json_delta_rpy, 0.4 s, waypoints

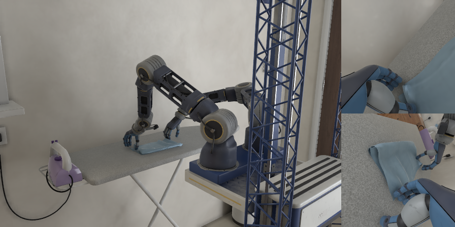R 775 -98 895, 23 -8 -97, 0 100 -8, 43, tips 13 10 105, 17 65 106, 3 67 105, -11 68 102. L 788 161 897, 10 1 -99, -99 -8 -10, 47, tips 12 -9 105, 17 -69 106, 3 -69 105, -10 -69 102. Camera -620 1012 1498, 76 -60 -25, -62 -79 0

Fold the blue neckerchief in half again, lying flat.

{"right": {"position": {"x": 2.1, "y": 6.9, "z": -1.4}, "rotation": {"roll": -0.2, "pitch": 0.0, "yaw": 0.0}, "grip": 0.57, "thumb": {"thumb_x": -0.1, "thumb_y": 0.2, "thumb_z": 0.0}, "index": {"index_x": 0.0, "index_y": 6.0, "index_z": 0.0}, "middle": {"middle_x": 0.0, "middle_y": 0.2, "middle_z": 0.0}, "ring": {"ring_x": 0.0, "ring_y": 0.2, "ring_z": 0.0}}, "left": {"position": {"x": -1.0, "y": 0.4, "z": -2.7}, "rotation": {"roll": 0.0, "pitch": -0.1, "yaw": 0.0}, "grip": 0.61, "thumb": {"thumb_x": -0.3, "thumb_y": 2.4, "thumb_z": 0.2}, "index": {"index_x": 0.0, "index_y": -0.2, "index_z": 0.0}, "middle": {"middle_x": 0.0, "middle_y": -0.1, "middle_z": 0.0}, "ring": {"ring_x": 0.0, "ring_y": -0.2, "ring_z": 0.0}}}
